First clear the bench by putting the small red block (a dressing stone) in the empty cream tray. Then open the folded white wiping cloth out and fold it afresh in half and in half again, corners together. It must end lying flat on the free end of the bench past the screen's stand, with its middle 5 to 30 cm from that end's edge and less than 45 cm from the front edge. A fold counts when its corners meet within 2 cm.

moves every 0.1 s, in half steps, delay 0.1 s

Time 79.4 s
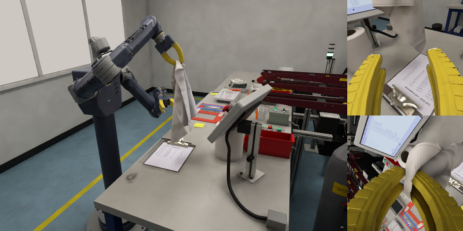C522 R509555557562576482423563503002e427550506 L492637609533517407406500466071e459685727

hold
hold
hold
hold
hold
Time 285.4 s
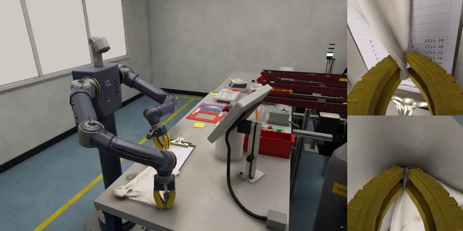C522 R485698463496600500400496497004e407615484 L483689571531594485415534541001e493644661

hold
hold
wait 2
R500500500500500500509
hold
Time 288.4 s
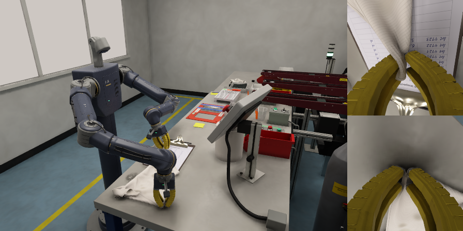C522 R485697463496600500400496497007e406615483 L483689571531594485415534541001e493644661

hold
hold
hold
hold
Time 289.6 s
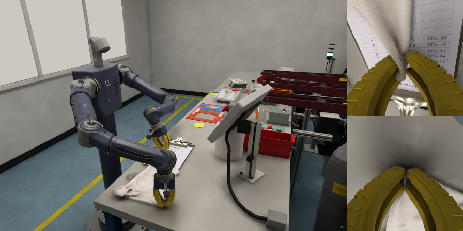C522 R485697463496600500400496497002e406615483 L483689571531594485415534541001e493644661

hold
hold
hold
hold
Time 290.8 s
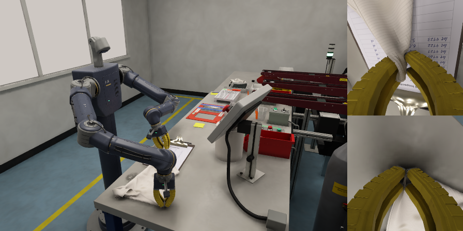C522 R485697463496600500400496497002e406615483 L483689571531594485415534541001e493644661

hold
hold
hold
hold
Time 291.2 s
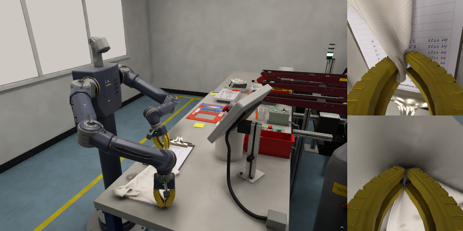C522 R485697463496600500400496497002e406615483 L483689571531594485415534541001e493644661

R500504500
R500508500500500500521
hold
hold
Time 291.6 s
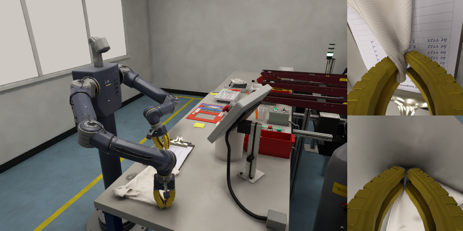C522 R485698463496600500400496497002e406615483 L483689571531594485415534541001e493644661

hold
hold
hold
hold
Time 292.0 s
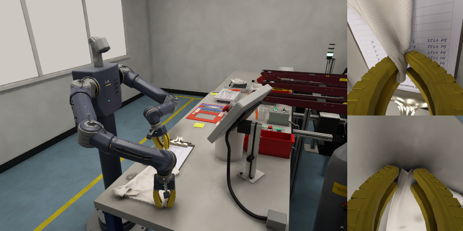C522 R485698463496600500400496497024e406615483 L483689571531594485415534541001e493644661

R501500494
R501498487
R500498480
R500498476
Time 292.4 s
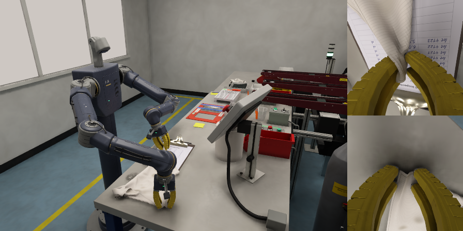C522 R485697462496600500400496497024e407615484 L483689571531594485415534541001e493644661

R501500474
R500502476
R500504485
R501506494
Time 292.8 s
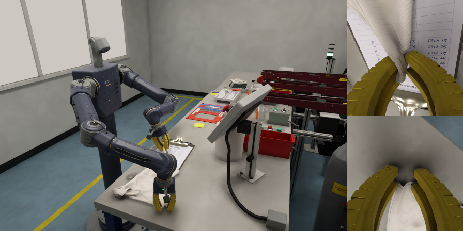C522 R485698456496600500400496498024e408615484 L483689571531594485415534541001e493644661

hold
hold
hold
R500504500
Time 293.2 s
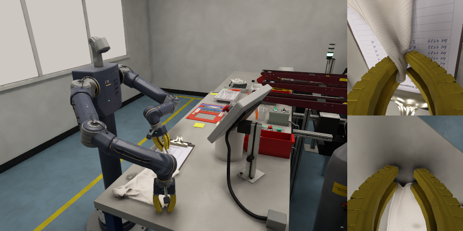C522 R485698456496600500400496497024e409616485 L483689571531594485415534541001e493644661

R499504502500500500490
R499504502500500500490
R499504502500498500490
hold
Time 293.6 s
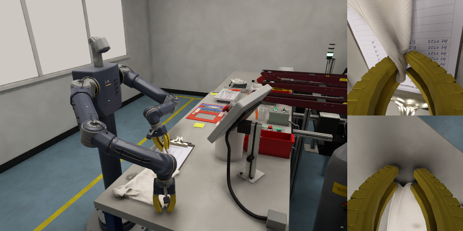C522 R485698456497600500400497497023e409615485 L483689571531594485415534541001e493644661

R499504502500500500490
R500504500500500500492
R500504500500500500492
R500504500500500500492
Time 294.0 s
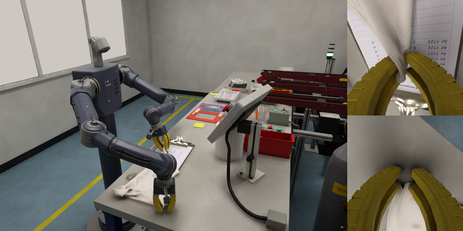C522 R485698456497600500400497497016e409616485 L483689571531594485415534541001e493644661

R500504500500500500492
R500502500500500500495
R500502500500500500495
hold
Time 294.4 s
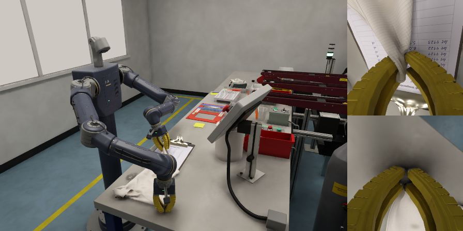C522 R485698456497600500400497497002e409616485 L483689571531594485415534541001e493644661

hold
hold
hold
hold
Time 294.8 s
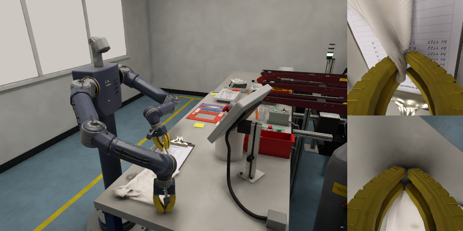C522 R485698456497600500400497497002e409616485 L483689571531594485415534541001e493644661

hold
hold
hold
hold
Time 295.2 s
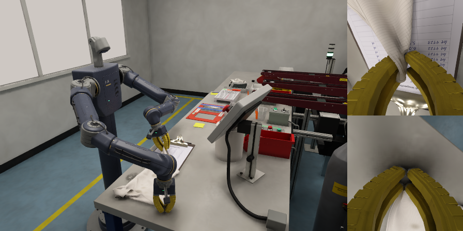C522 R485698456497600500400497497002e409616485 L483689571531594485415534541001e493644661

hold
hold
hold
hold
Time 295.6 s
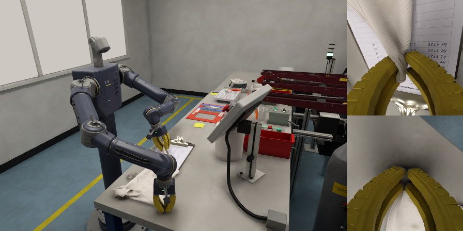C522 R485698456497600500400497497002e409616485 L483689571531594485415534541001e493644661

hold
hold
hold
hold
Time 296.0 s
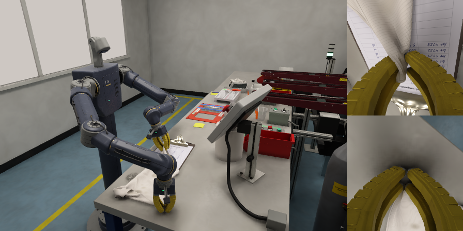C522 R485698456497600500400497497002e409616485 L483689571531594485415534541001e493644661

hold
hold
hold
hold
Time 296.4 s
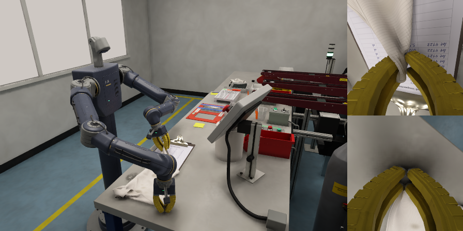C522 R485698456497600500400497497002e409616485 L483689571531594485415534541001e493644661

hold
hold
hold
hold
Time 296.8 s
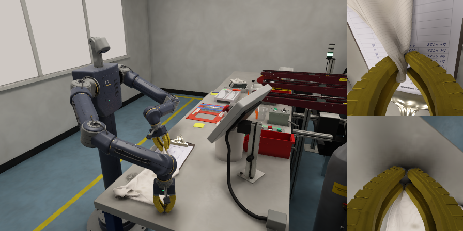C522 R485698456497600500400497497002e409616485 L483689571531594485415534541001e493644661

hold
hold
hold
hold
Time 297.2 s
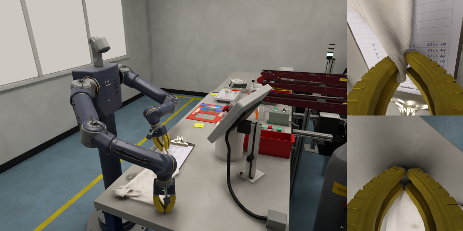C522 R485698456497600500400497497002e409616485 L483689571531594485415534541000e493644661

hold
hold
hold
hold
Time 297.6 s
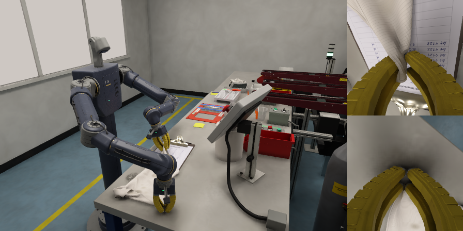C522 R485698456497600500400497497002e409616485 L483689571531594485415534541001e493644661

hold
hold
hold
hold
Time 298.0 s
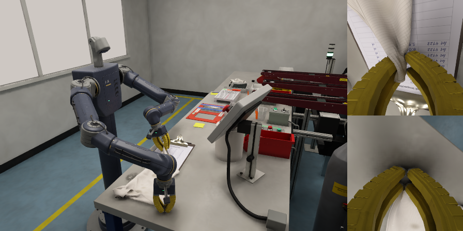C522 R485698456497600500400497497002e409616485 L483689571531594485415534541001e493644661

hold
hold
hold
hold
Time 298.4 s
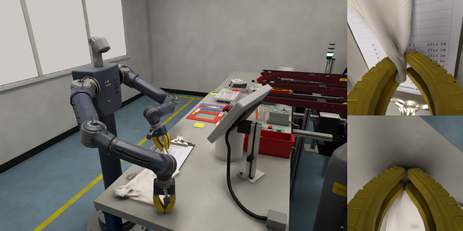C522 R485698456497600500400497497002e409616485 L483689571531594485415534541001e493644661

hold
hold
R497482507 L502488496
R492462512 L503474493
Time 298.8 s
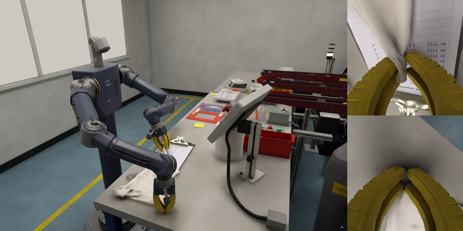C522 R485698457497600500400497497002e409616485 L483689571531594485415534541001e493644661

R488450512 L507462490
R488446508499502497500 L511458490
R491436500497508492500 L519448487497498497500
R492424494497512488500 L527436484494496493500e512458488
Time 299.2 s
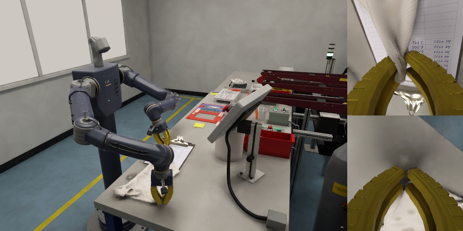C522 R483687459498600499400498498002e403610481 L485680569531594485415535540001e495638659

R492416490496514485500 L532428482493494490500e512454488
R492414488495514482500 L535426481493494490500e512450488
R491414487495514482500 L535422481493496490500e512448488
R492416488497512483500 L535424481493496490500e509450489
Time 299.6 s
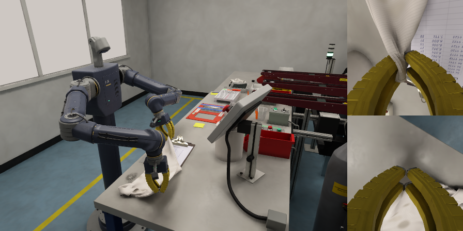C522 R481669457510599494401511508002e392603477 L492665565538591482416542535001e498628656

R492416488496512485500 L535424481493494490500e508450488
R492416488496514485500 L534426483494494493500e508452488
R494416489497514483500 L537424482495498491500e507452490
R497418492497512483500 L537424482496500489500e504454491
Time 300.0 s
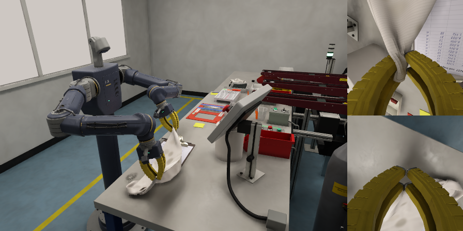C522 R479651454522597490404523517002e382597475 L499649561544588479418548530001e499618654

R499420493497510483500 L537422482496502489500e502456490
R501420492497508483500 L537422482496502489500e500458489
R503422493499508484500 L540424481497502488500
R503422493498508486500 L540422481497502488500
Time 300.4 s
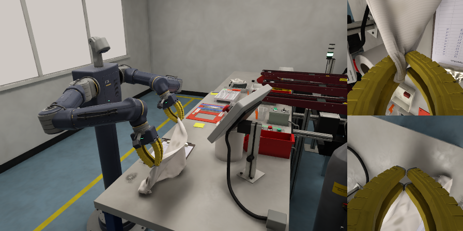C522 R479633452533593485410536523002e376593474 L507632557550583477422555530001e500608651

R501422492496508485500 L539422482496504489500
R501422494497508483500 L537422482496504489500
R502420495497510483500 L537424482497502488500e493466486
R501422492497510483500 L538422480497502488500e492468483
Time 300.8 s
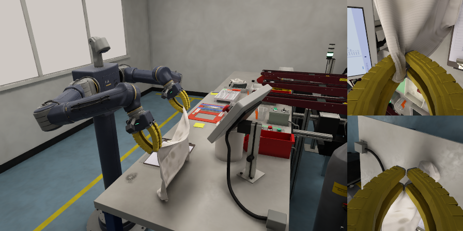C522 R479616451543588481416547528002e373590473 L516615553556579474427562531001e500598649

R503422493497508483500 L539422482496504489500
R501420492497508483500 L539422482496504489500
R501420492497508483500e495476502 L537422482497502488500
R501426494498508486500 L534430483497502488500
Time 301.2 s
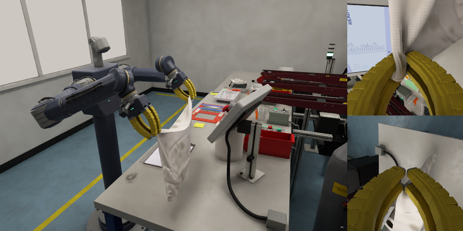C522 R480599449552582476424557532002e371586473 L524599549561574471433567531001e498590645

R502454496498506490500 L522456490
L508484497
hold
L500500500
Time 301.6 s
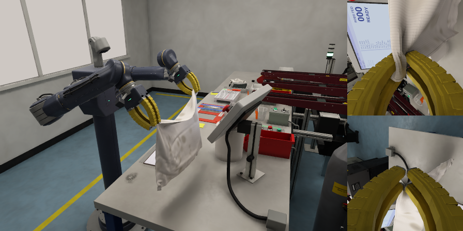C522 R480591449555579473429562534002e371583474 L528591547564571470436570531001e496585643

hold
hold
R498500499
hold
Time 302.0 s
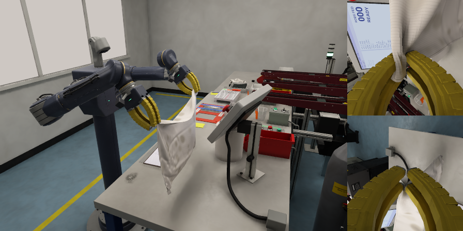C522 R480591449555579473429562534002e371583474 L528591547564571470436571531001e496585643

hold
hold
hold
hold
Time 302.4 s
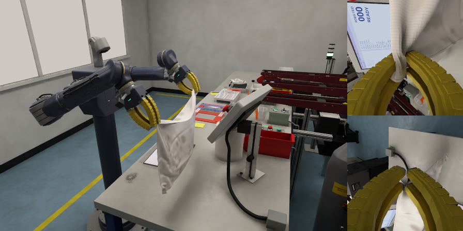C522 R480591449555579473429562534002e370583474 L528591547564571470436571531001e496585643

hold
hold
hold
hold
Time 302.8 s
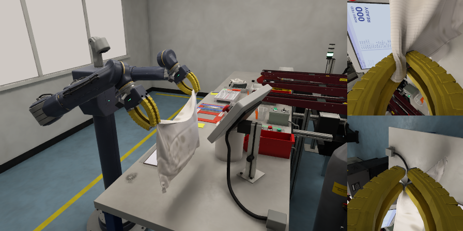C522 R480591449555579473429562534002e370583474 L528591547564571470436571531001e496585643

hold
hold
hold
hold
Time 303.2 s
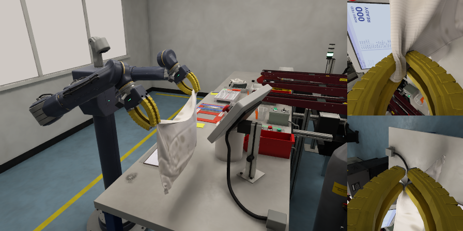C522 R480591449555579473429562534002e370583474 L528591547564571470436571531001e496585643

hold
hold
hold
hold
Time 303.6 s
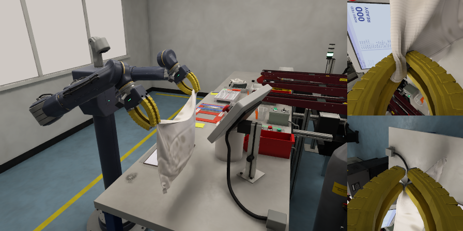C522 R480591449555579473429562534002e371583474 L528591547564571470436571531001e496585643

hold
hold
hold
hold
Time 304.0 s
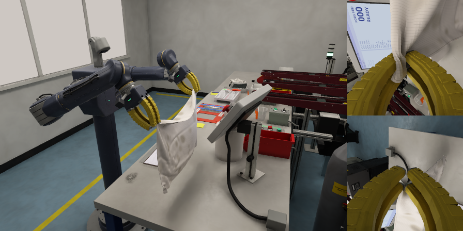C522 R480591449555579473429562534002e371583474 L528591547564571470436571531001e496585643

hold
hold
hold
hold
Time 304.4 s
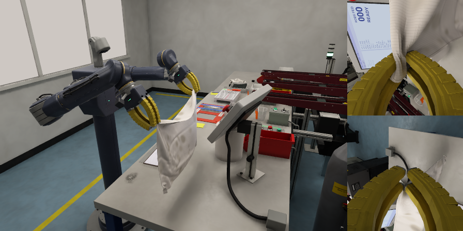C522 R480591449555579473429562534002e370583474 L528591547564571470436571531001e496585643

hold
hold
hold
hold
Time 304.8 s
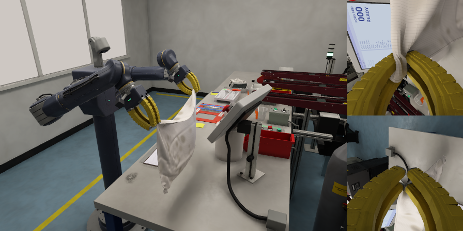C522 R480591449555579473429562534002e370583474 L528591547564571470436571531001e496585643

hold
hold
hold
hold
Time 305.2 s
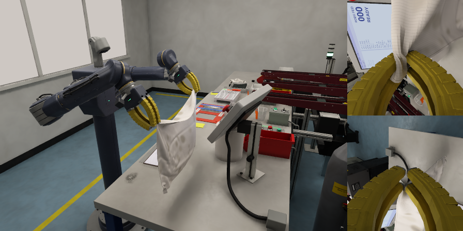C522 R480591449555579473429562534002e370583474 L528591547564571470436571531001e496585643

hold
hold
hold
hold
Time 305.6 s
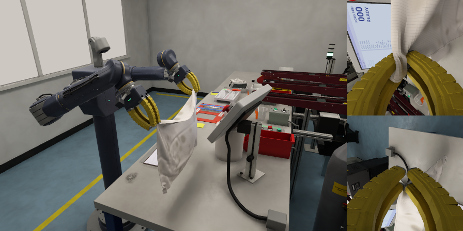C522 R480591449555579473429562534002e370583474 L528591548564571470436571531001e496585643

hold
hold
hold
hold
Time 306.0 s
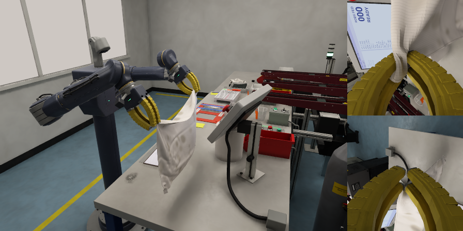C522 R480591449555579473429562534002e370583474 L528591547564571470436571531001e496585643

hold
hold
hold
hold
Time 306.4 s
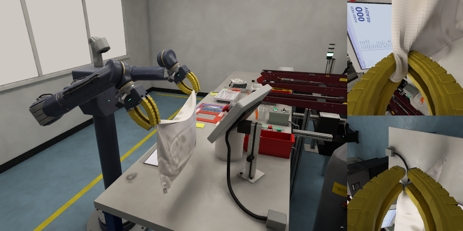C522 R480591449555579473429562534002e370583474 L528591547564571470436571531001e496585643

hold
hold
hold
R499524497 L500524500
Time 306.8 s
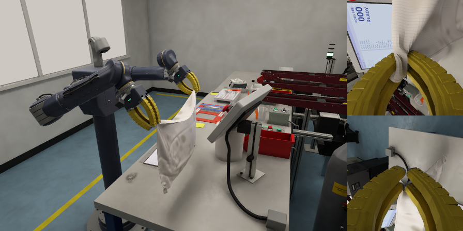C522 R480591449555579473429562534002e370583474 L528591547564571470436571531001e496585643

R496550494 L499548502
R488562497502500501500 L493560506
R478560505 L482558511
R463560514501500503500 L467560520501500503500
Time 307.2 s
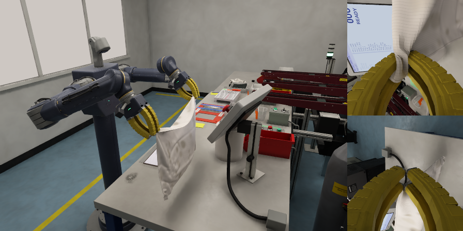C522 R478601448555579473429561534002e367587473 L527601548564571470436571531001e497591645

R453562521503500503500 L455562521502500505500
R447564524503500503500 L447562524502500505500
R446562526502500505500 L446564526502500505500e506536516
R446562526504498506500 L446564526502500505500e505534513
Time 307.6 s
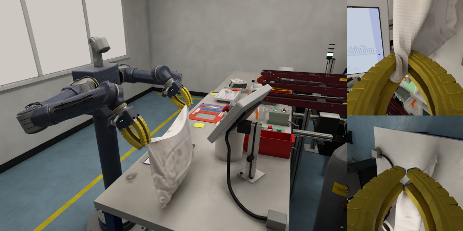C522 R468615452553580474428559535002e356592473 L517614553562572470435569531001e500599649

R446564526504498506500 L446564526504500506500e503530512
R444564527 L444562527
R444564527503500503500 L445564525505500504500
R445562525504500506500 L446564526504498506500
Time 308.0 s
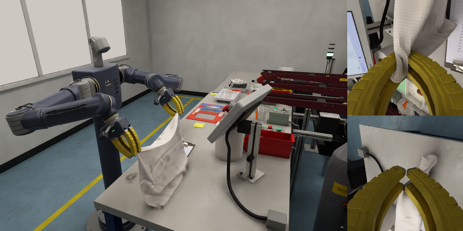C522 R456629458551583475425556535002e343594474 L505627559560574471433567532001e501606653

R445564525504500506500 L446564526
R446564526504500506500 L446564528504500506500e499526506
R445562525504500506500 L446562526504500506500e497526503
R446562526504500506500 L445562525504500506500e497524501
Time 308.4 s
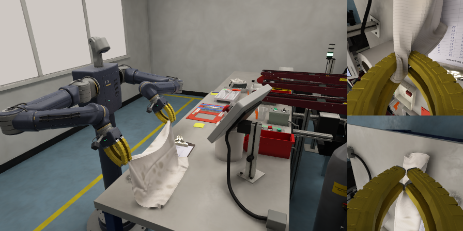C522 R445642464547585477423553537002e332595477 L493641565558577472431564533001e501611655

R446562528504500506500 L445562525504500506500e496522500
R444564527504500506500 L445560525503500508500e495522498
R445562525504500506500 L446562526505500509500e495524498
R445562525504500506500 L446562528506500507500e493526497
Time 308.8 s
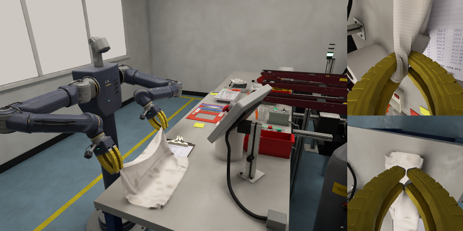C522 R433656470543587479421548538002e322594480 L482655570554580474428560534001e500616655

R445562525504498506500e467502516 L445562525504500506500e492528494
R444564527503498508500 L445562525503500508500e490532493
R446562526504500506500 L446562526503500508500e487534494
R449560525504500506500 L451560526504500506500e487534494
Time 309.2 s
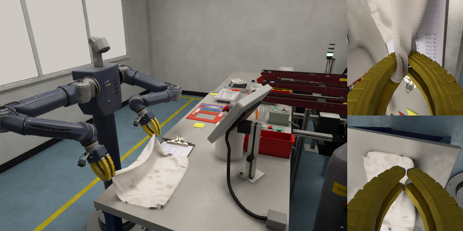C522 R421669475539590481419544539002e315594484 L470668576550583476425556536001e498623654

R454558523504500506500 L455556521504500506500e485536493
R463556518503500508500 L462552516504500506500e486538498
R472552514505500509500 L472550514504500506500e486540502
R475550511505500509500 L475548513504500506500e487540505
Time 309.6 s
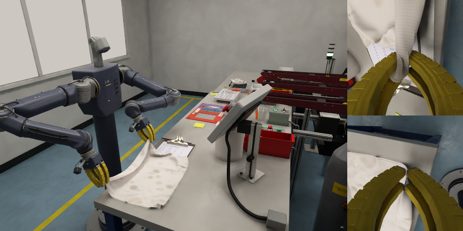C522 R412682480535592483417539540002e312594485 L461680580547585478423552537001e496630653

R477550512505500509500 L479546512502500505500
R478550510503500508500 L480546511502500505500
R481546509503500508500 L481544509504500506500
R487528505 L487526505
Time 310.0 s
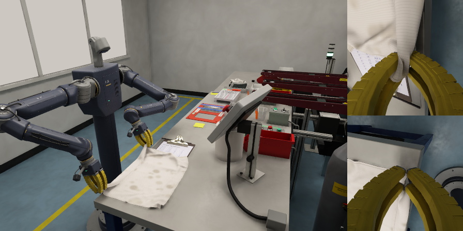C522 R407692482529595486415533541002e314594484 L456690583544588479421548538001e493639655

R495510502 L495508502
hold
L500500500
hold
